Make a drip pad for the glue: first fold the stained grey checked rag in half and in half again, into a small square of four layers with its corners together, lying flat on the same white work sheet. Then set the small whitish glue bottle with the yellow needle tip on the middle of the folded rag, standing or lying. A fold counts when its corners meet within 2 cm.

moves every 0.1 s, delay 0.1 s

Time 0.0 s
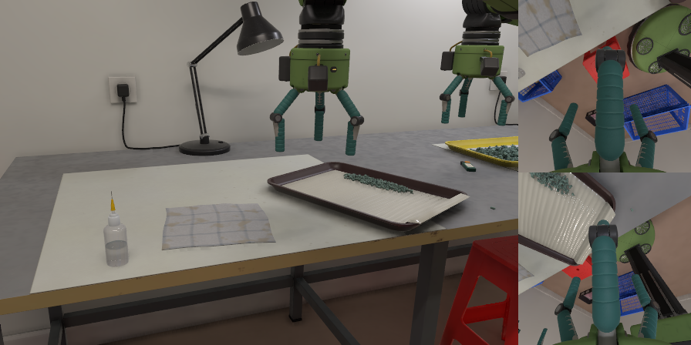C517 R602539465500600500594500533102e670495478 L521540411500600500594500533102e528477341

hold
L499500501
L495502503501501500500
L487506507503503499500e495512502
L478511511505505498500e491523505
L469517516506507497500e488532507
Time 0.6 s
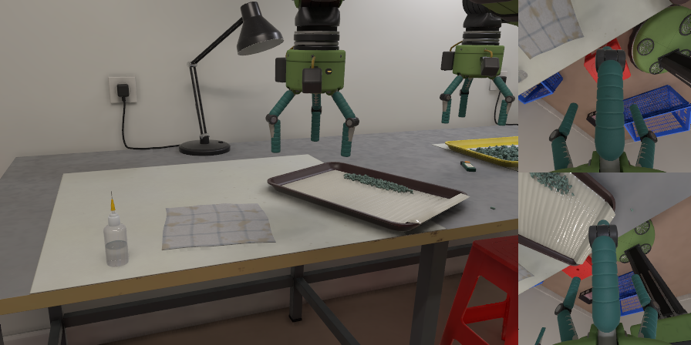C517 R603539465500600500594500533102e670495478 L519541412501600502595499531102e527478342

L463523521507509497500e486537513
L459531525506512498500e484543521
L459537528505515499500e484545527
L460543531504518500500
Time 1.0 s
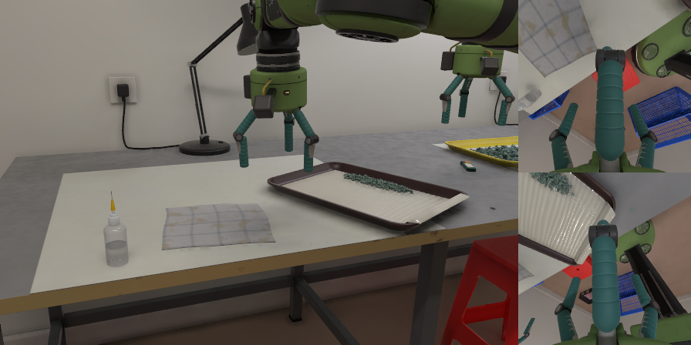C517 R603539465500600500594500533102e670495478 L506549419505599509598493520102e523490345

L464545534502520501500e488543541
L469545536500522503500e491539547
L474541536497523504500e495531550
L478535535496523506500e497523552
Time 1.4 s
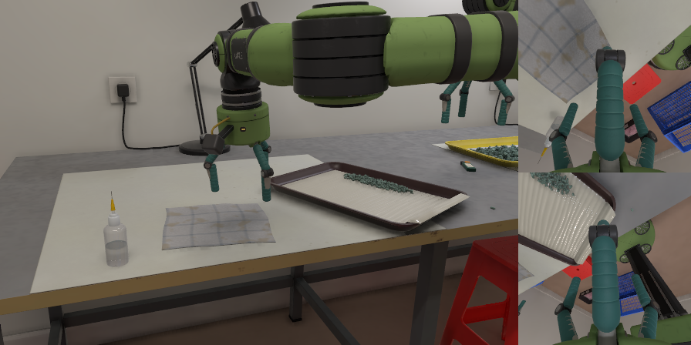C517 R602539465500600500594500533102e670495478 L494564430507599509600493497102e519505359

L482527532495521506500e500516549
L486520527495519506500e502511542
L490513521496515505500e503507532
L493508515497511505500e502503523
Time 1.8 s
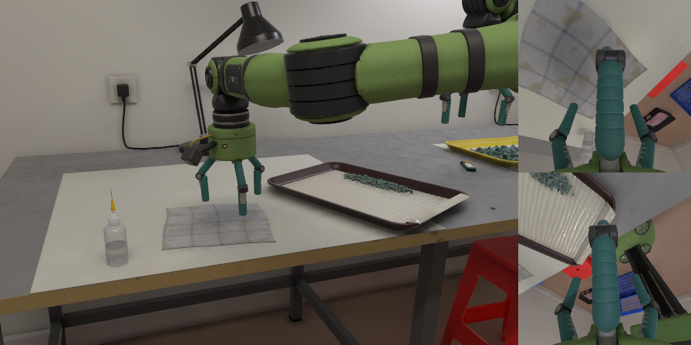C517 R602539465500600500594500533102e670495478 L489573441503600502596497473102e518512376

L496504509498506503500
L498501504499503502500
L499500501
hold
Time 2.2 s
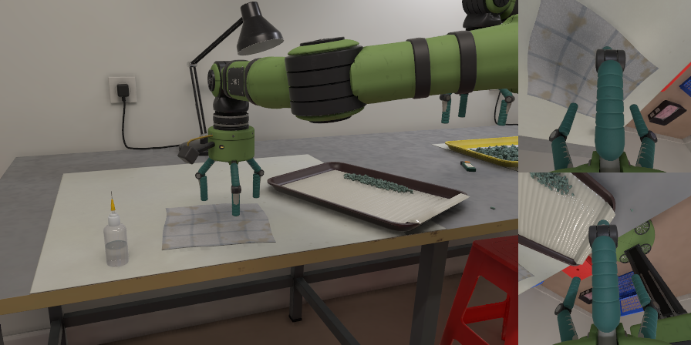C517 R603539465500600500594500533102e670495478 L487575444500600500594500465102e519513382

hold
L500514500500500500470
L500527500
L500534500
L500529500
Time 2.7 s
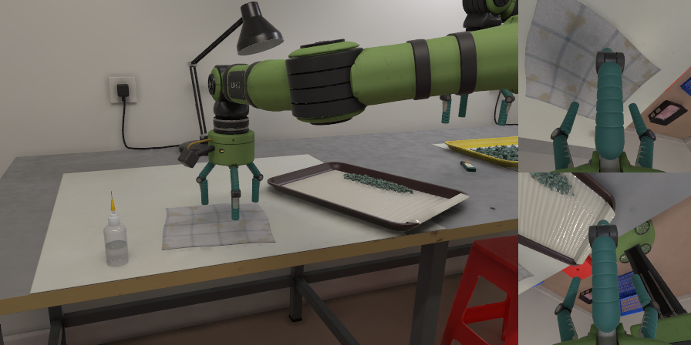C517 R603539465500600500594500533102e670495478 L487578444500600500594500465091e519514382

L500517500
hold
L501505499500500500500
L500505500
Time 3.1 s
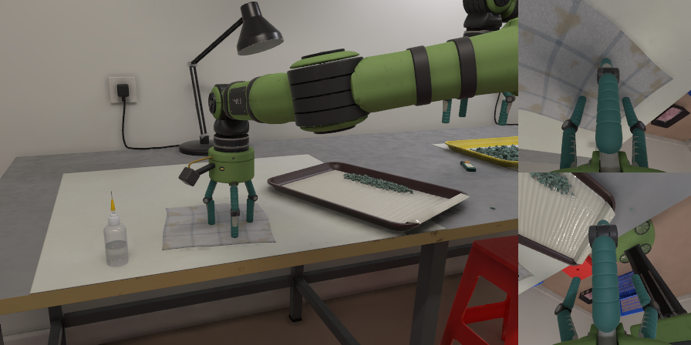C517 R603539465500600500594500533102e670495478 L487584444500600500594500465072e520516383

hold
hold
L508503497500498500500
L516502495500495500500
L523502493500492500500
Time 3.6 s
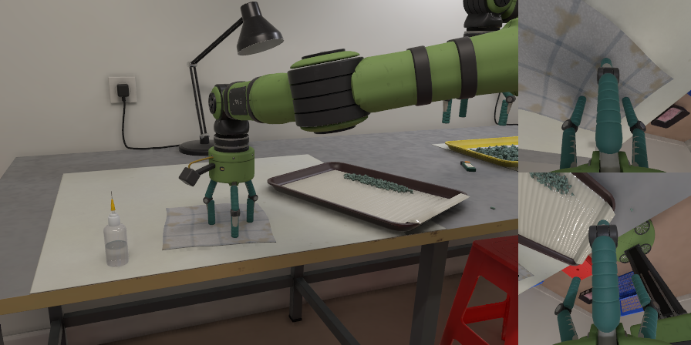C517 R603539465500600500594500533102e670495478 L487584444500600500594500466072e520516383

L524502492500492500500
L518502494500494500500
hold
L503502499
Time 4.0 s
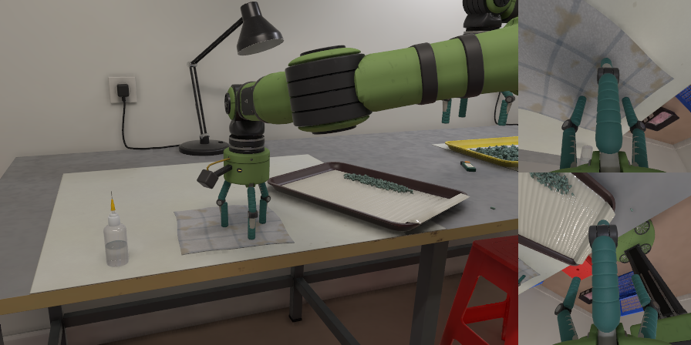C517 R603539465500600500594500533102e670495478 L495584442499600500596501473072e519515377

hold
hold
L501486508500500500495
L503471518500500500490
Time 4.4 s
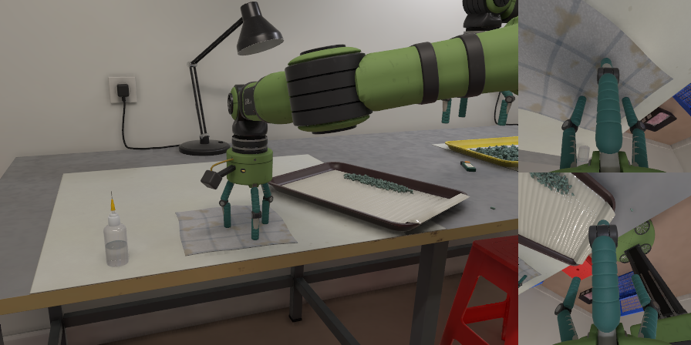C517 R603539465500600500594500533102e670495478 L495584441500600500597500474072e519515376

L504461535500500500490
L507463546499500500478
L509475556
L509486560500500500481
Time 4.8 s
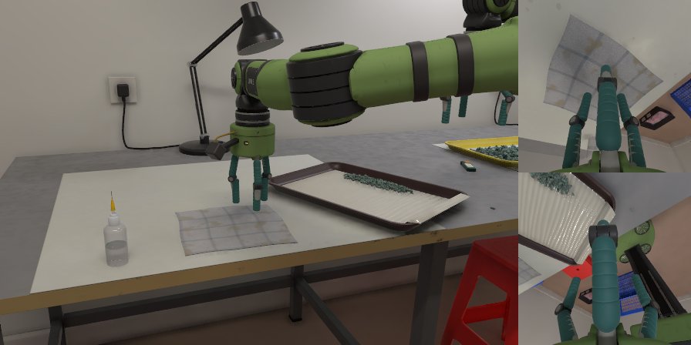C517 R603539465500600500594500533102e670495478 L497573453500600500597500474042e520514384

L508496558
L507501552
L505502536
hold
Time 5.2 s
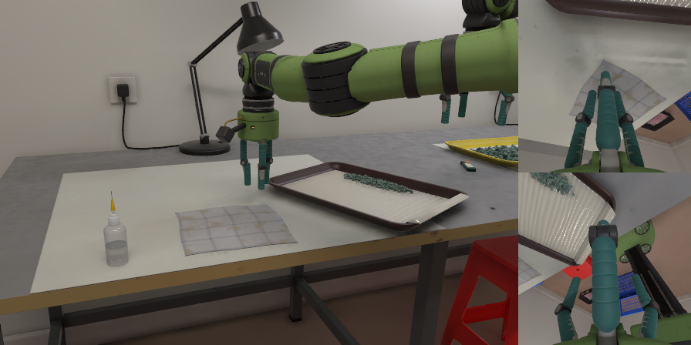C517 R602539465500600500594500533102e670495478 L500571471501600500597499474033e526514405

hold
hold
hold
hold
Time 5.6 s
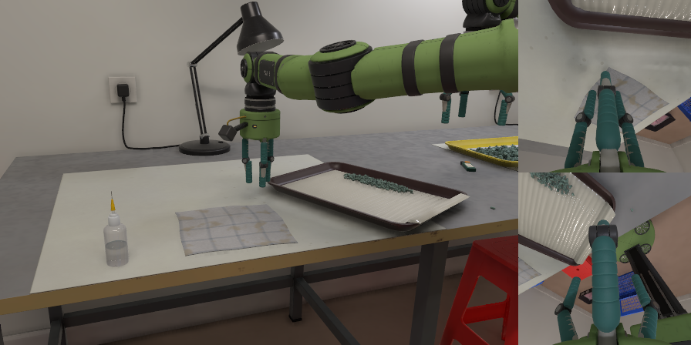C517 R602539465500600500594500533102e670495478 L500571474500600500597500474033e530514411

L500512501499505500500
L499523501498509500500
L499531501498509500500
L498530501499506500500
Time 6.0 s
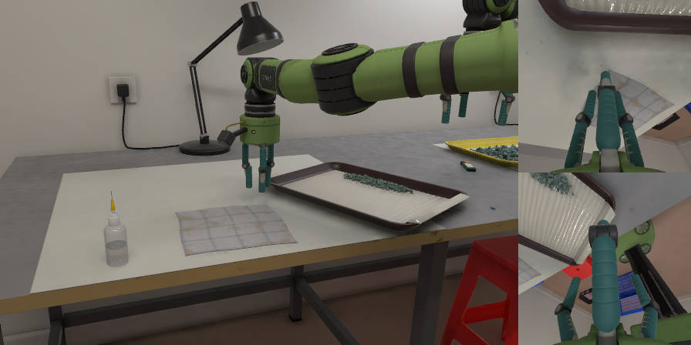C517 R603539465500600500594500533102e670495478 L500575474500600499595500469033e531515412

L499524501
L500518500500501500500
L501511500
hold
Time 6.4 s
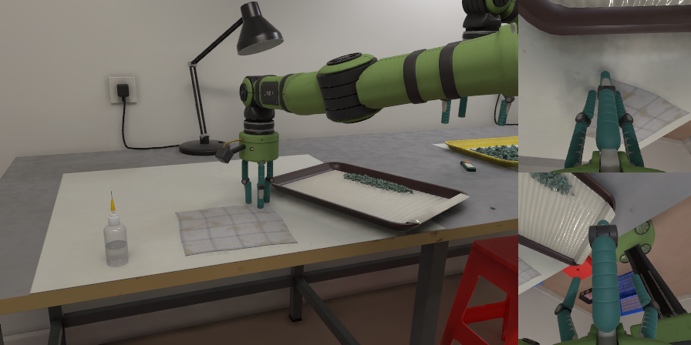C517 R603539465500600500594500533102e670495478 L500583475500600498594499465033e533518415

hold
hold
L500503500500500500467
hold
hold
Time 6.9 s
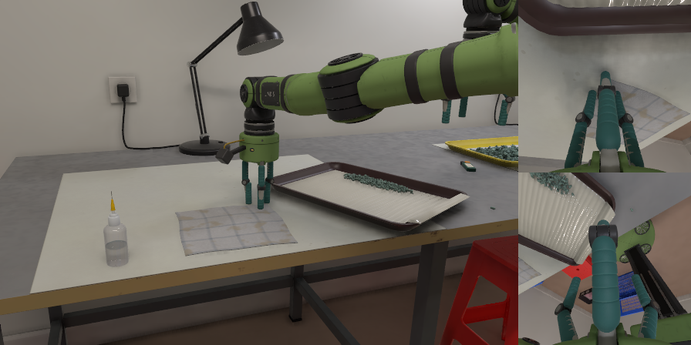C517 R603539465500600500594500533102e670495478 L500583475500600498594499465032e534518415

hold
L499500500
L500491498502500500500e490495489
L501480494503500500500e482491477
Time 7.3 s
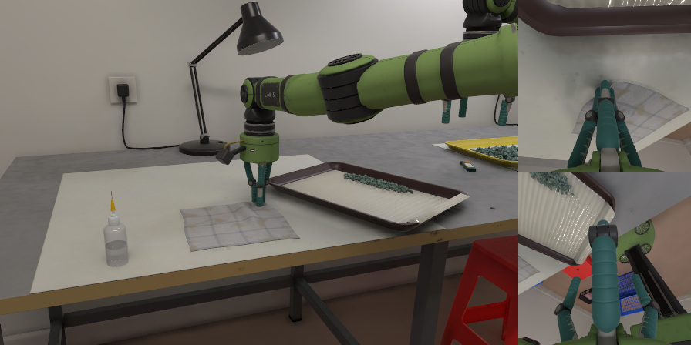C517 R603539465500600500594500533102e670495478 L500584475500600498594499465004e534518415

L502468488505500501500
L505463480507500501500
L507463472509501502500
L509466465510502502500
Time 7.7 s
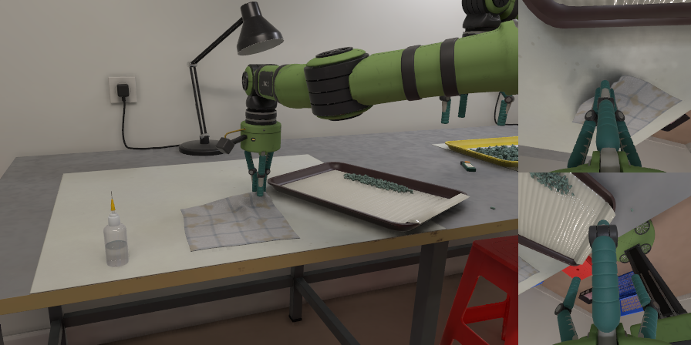C517 R602539465500600500594500533102e670495478 L500575472498600503594503465004e526515405

L511472458511504503500
L513479455511505503500
L516488453513505504500
L519495453514505504500
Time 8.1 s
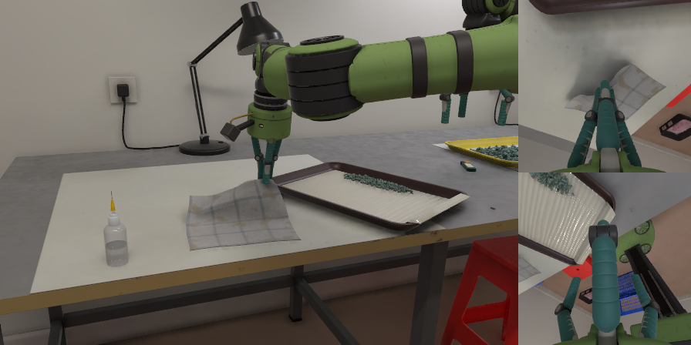C517 R602539465500600500594500533102e670495478 L504565459495599516592511463004e519512381

L521502453515505504500
L521507453515506505500
L519515455514506505500
L516521459513505505500
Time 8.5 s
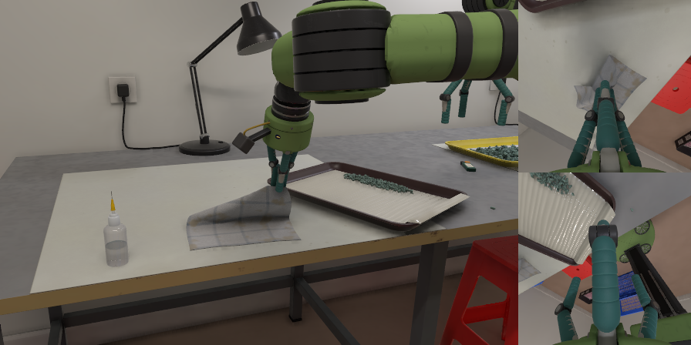C517 R602539465500600500594500533102e670495478 L510565443490594532589523460004e519503355

L511518472509503503500
hold
hold
hold
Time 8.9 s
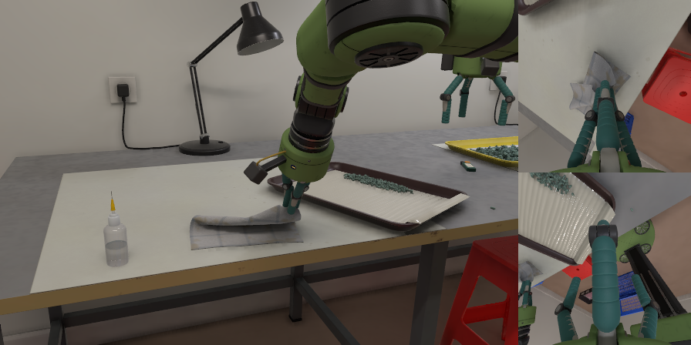C517 R603539465500600500594500533102e670495478 L514570432488589544586531460004e524494342

hold
hold
L502512499505498497500
L503523500510496494500
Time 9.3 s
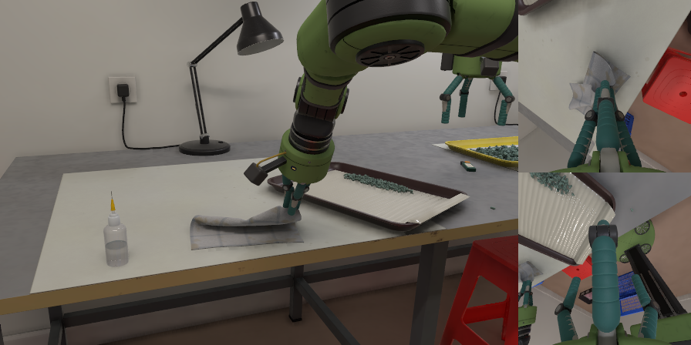C517 R603539465500600500594500533102e670495478 L514571432488589544586532460004e524494342

L504530499513495492500
L504526499513496493500
L503517499509497495500
hold
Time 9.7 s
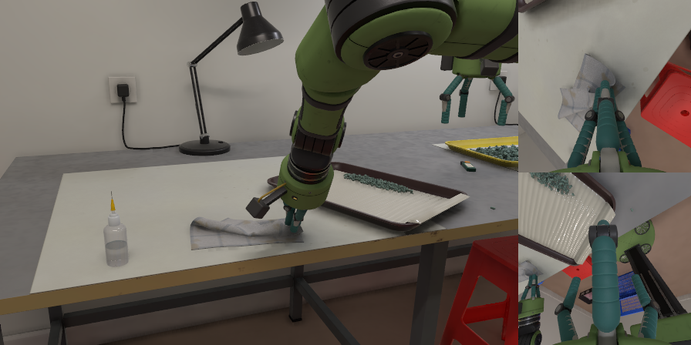C517 R602539465500600500594500533102e670495478 L516580432493583555590529468004e524494342

hold
hold
hold
L500498499500500500516
L500495499500500500532
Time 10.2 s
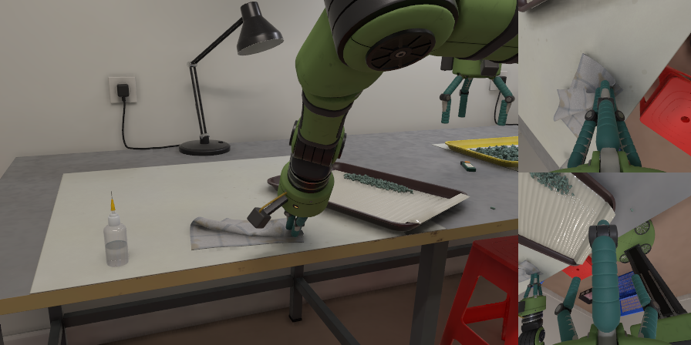C517 R603539465500600500594500533102e670495478 L516581432493582557591529470004e524495342

L500490499
L500485499499500500500
L500475499493500499500e503496495
L500466500487499498500
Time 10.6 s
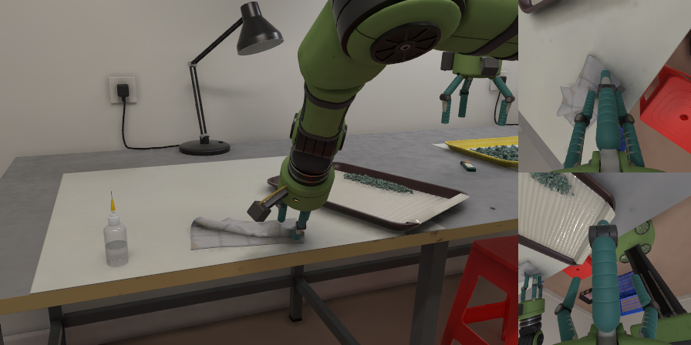C517 R603539465500600500594500533102e670495478 L516577432493582557591528470036e524493341

L496467503483495497500
L492475507483489495500
L487485511486484494497
L484491514489480493500
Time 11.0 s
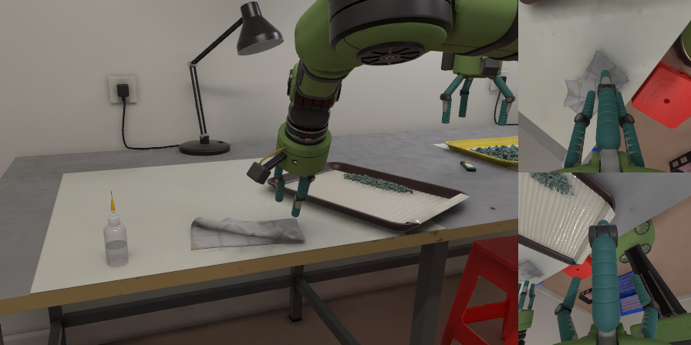C517 R603539465500600500594500533102e670495478 L514567433493591541594520472036e524494342

L482494515491479492500
L481495516492478492500
L481496516493478491500
L481498515494478491500
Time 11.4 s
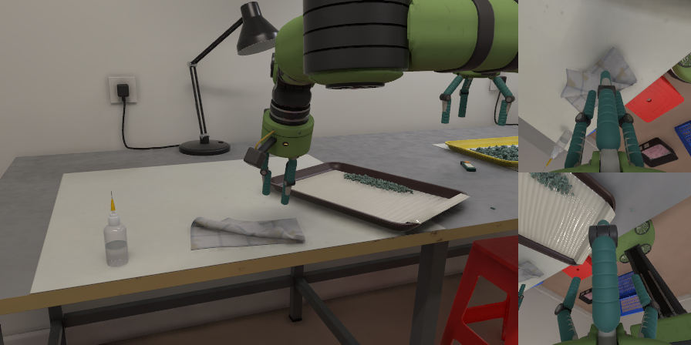C517 R603539465500600500594500533102e670495478 L508565438493596529599509494033e520500351

L481498514494478492500
L482499514494478492500
L482499514493478493500
L483500514493477493500
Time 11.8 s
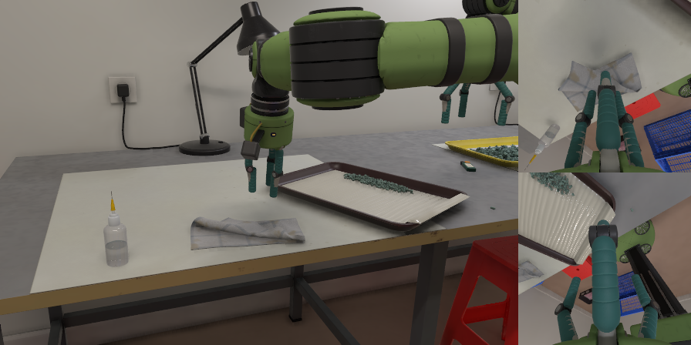C517 R602539465500600500594500533102e670495478 L502564442497598520598499520033e518506361

L483503513493477494500
L484504512493477495500
L484506512493477497500
L484507512494477498500e503506530
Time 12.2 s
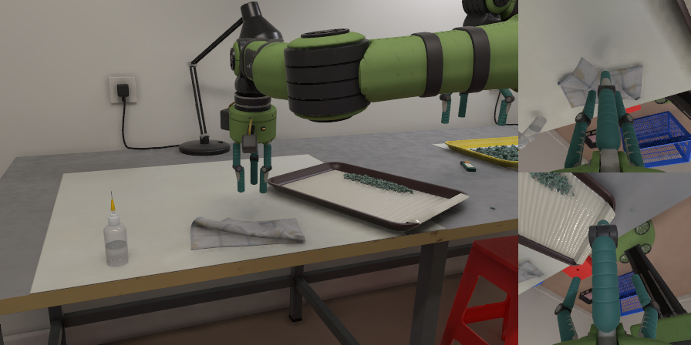C517 R602539465500600500594500533102e670495478 L496565447500599511589494545033e518511373

L485509512494476499500e504505530
L485510511494476499500e505503530
L486511510494476499500
L486512509494478500500
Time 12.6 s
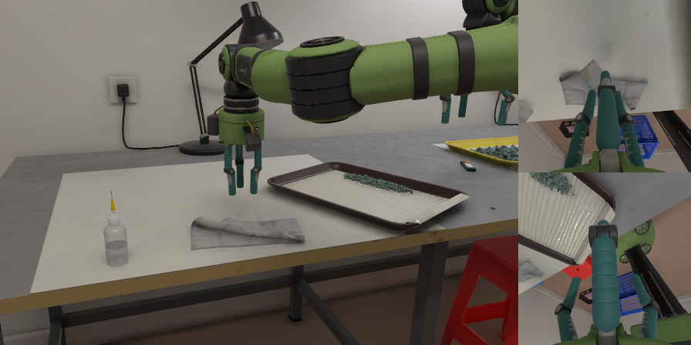C517 R602539465500600500594500533102e670495478 L491568451500600504573497568033e519513383

L491509507496484500500
hold
hold
hold
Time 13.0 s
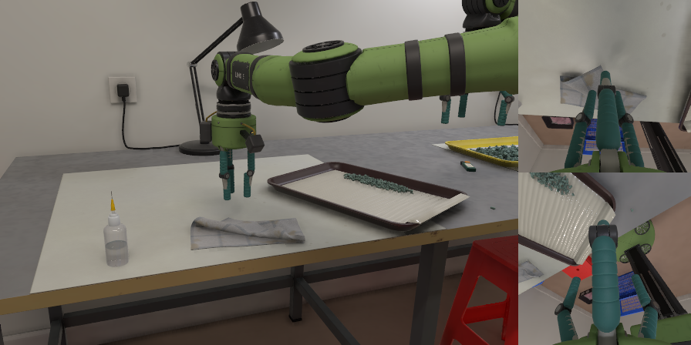C517 R602539465500600500594500533102e670495478 L488571453501600500560500580033e521514392

hold
L499500500
hold
hold
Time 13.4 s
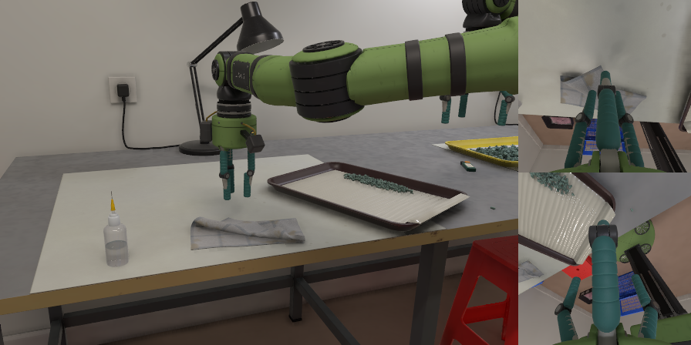C517 R603539465500600500594500533102e670495478 L488571453500600500560500580033e521514392

hold
L501512502499496501500
L501523503499492501500
L501532503499492501500
L500530502499494501500
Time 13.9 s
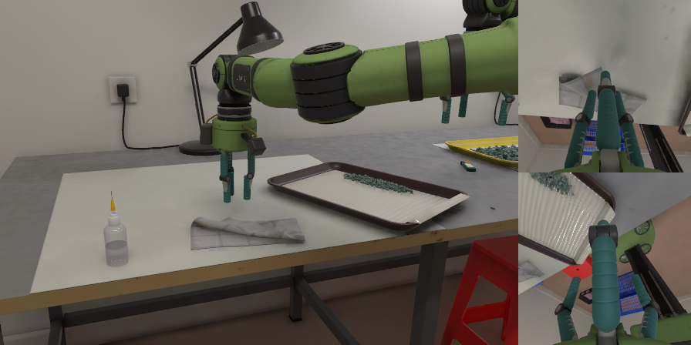C517 R603539465500600500594500533102e670495478 L488574453500600499557501582033e522515393

L500525501
L500519500
L501512500
hold
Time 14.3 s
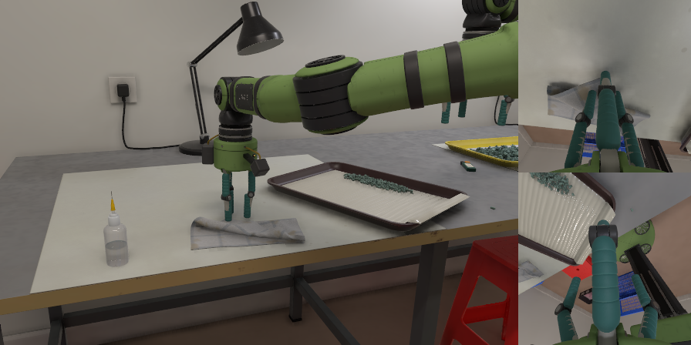C517 R602539465500600500594500533102e670495478 L488583454499600498552502585033e523519394

hold
hold
L500503500500500499467
hold
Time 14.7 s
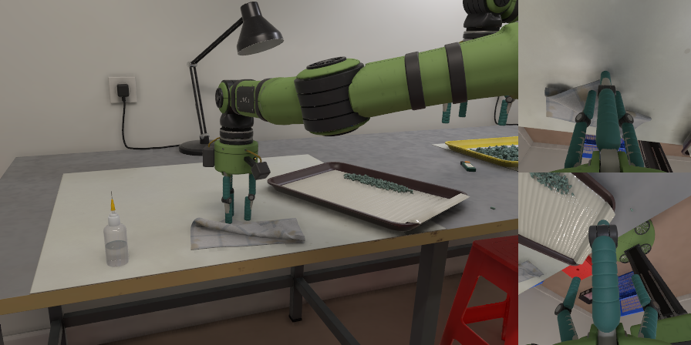C517 R603539465500600500594500533102e670495478 L488584454498600498552502585034e523519395

hold
hold
L500500500
L499491497502498500500
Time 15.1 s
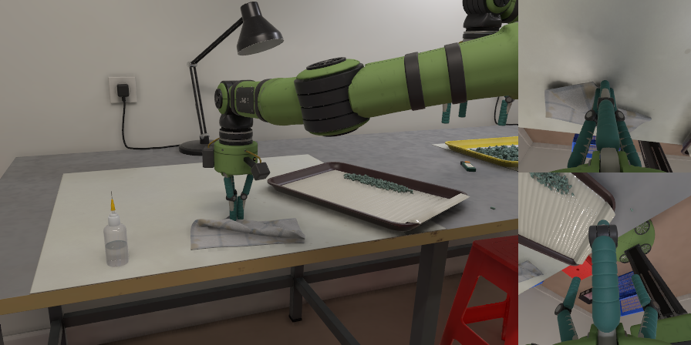C517 R603539465500600500594500533102e670495478 L488584454499600498552502585004e523519395

L497481494504494500500
L494471488506489500500
L493468483508486500500
L493471480510484500500
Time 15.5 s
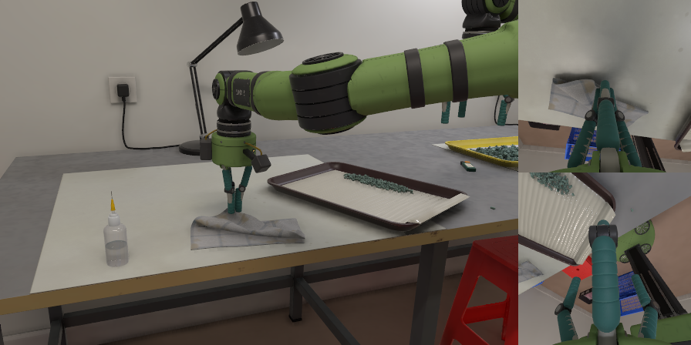C517 R602539465500600500594500533102e670495478 L487578452499600503546498589004e521517390

L492477479511482500500
L492483479511481499500
L491487479512481499500
L491492478512482498500
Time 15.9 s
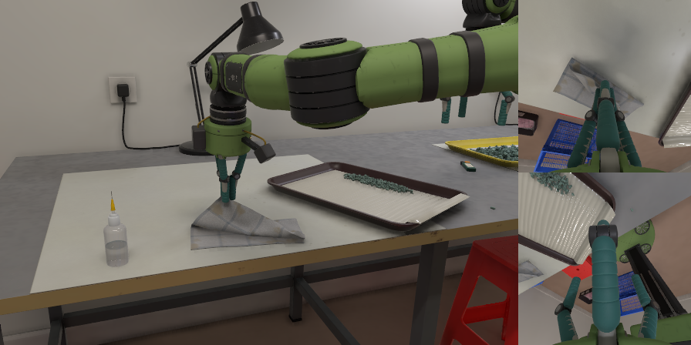C517 R602539465500600500594500533102e670495478 L484570445497599515526487596004e518513376

L491496477512483498500
L491501476512483497500
L491505475513483497500
L490509475513483496500
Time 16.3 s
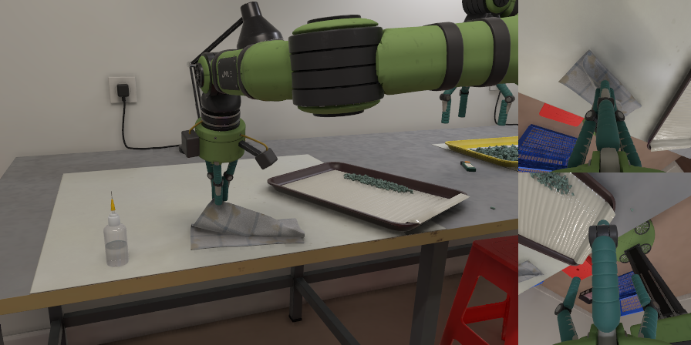C517 R603539465500600500594500533102e670495478 L481569437495596528506473596004e518508362

L490512476513484497500
L493509482509489498500
L496505490505494499500
hold
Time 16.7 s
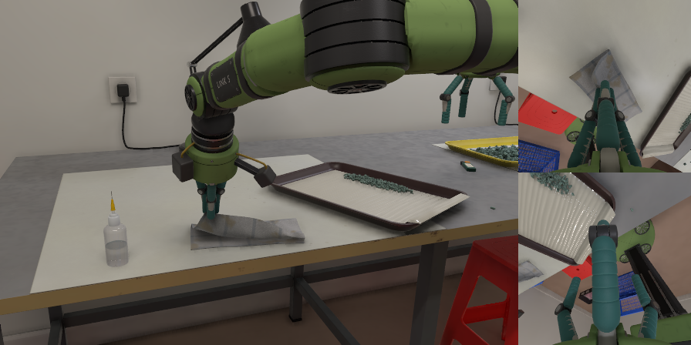C517 R603539465500600500594500533102e670495478 L479572430492592539490461591004e520501352

hold
hold
hold
hold
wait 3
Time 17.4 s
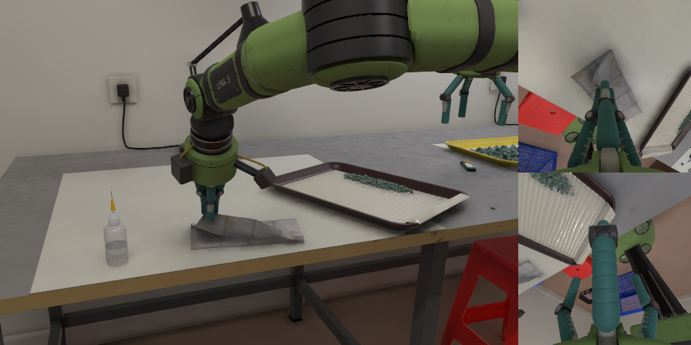C517 R603539465500600500594500533102e670495478 L478572429492591540489460591004e520500351

hold
hold
hold
hold
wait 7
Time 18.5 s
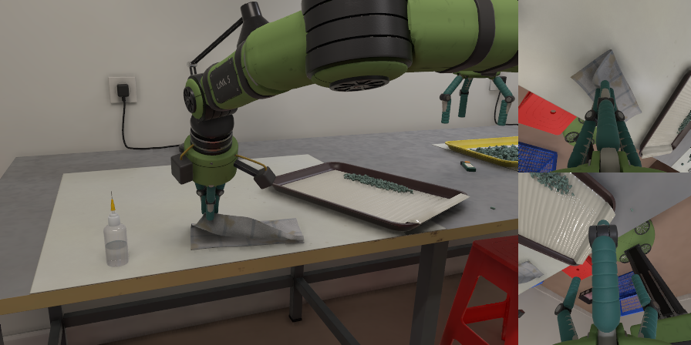C517 R602539465500600500594500533102e670495478 L478572429492591540489460591004e520500351

hold
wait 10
L498508496504500500500
L496514491508499500500
L495519487510498500500
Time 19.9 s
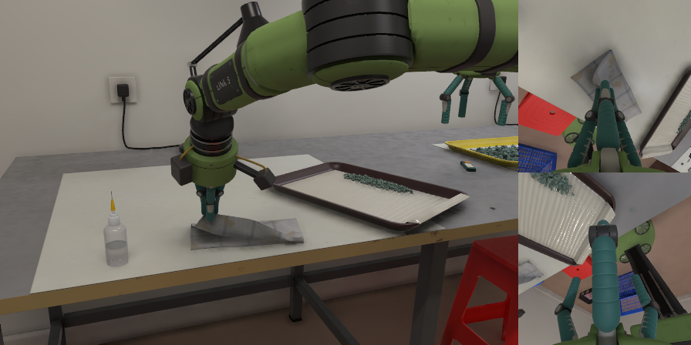C517 R603539465500600500594500533102e670495478 L478573429492591541489458590004e520500351

L494518487510498500500
L495516489509498500500
L496513491507499500500
L497508494505499500500
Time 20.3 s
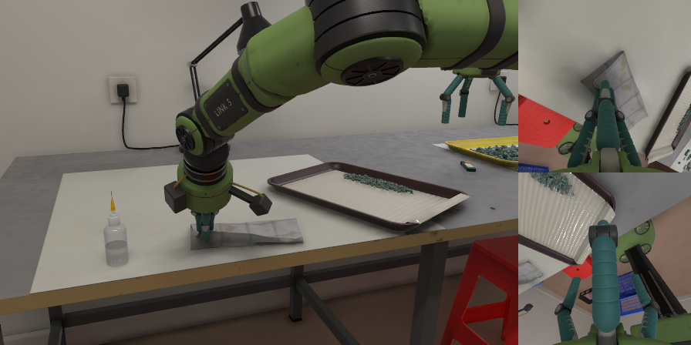C517 R603539465500600500594500533102e670495478 L476579425491585551487448584004e521498348

hold
hold
L500500500
hold
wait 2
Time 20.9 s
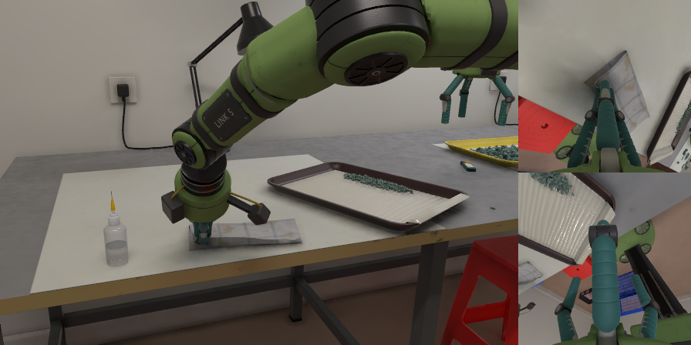C517 R603539465500600500594500533102e670495478 L476581424491584554486445583004e521498348

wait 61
L500498499500500500516
L500495499500500500532
L500490499
L500486500499500500500
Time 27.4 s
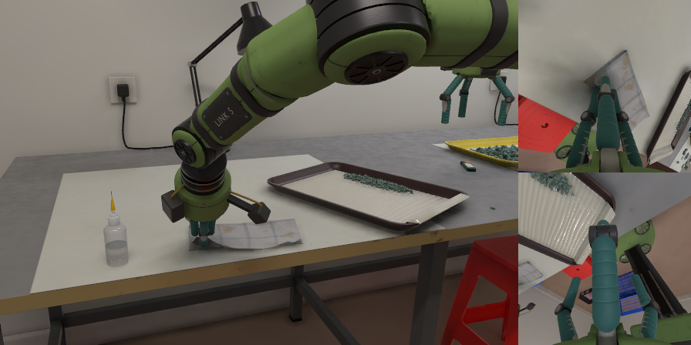C517 R602539465500600500594500533102e670495478 L476580423491584554486445583028e521498347

L501478499494500499500
L500472499487502498500
L497474502483505499500
L492482506481509501496
